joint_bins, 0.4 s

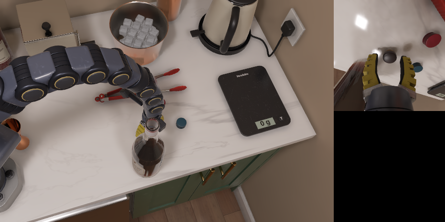R joints -47 20 -1 22 2 11 67, 299 336 948, 0 0 -100, 34 94 0, 49. Camera 444 -55 1933, -11 42 -90, 89 45 10

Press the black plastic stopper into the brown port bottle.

128 130 128 127 128 127 128 122
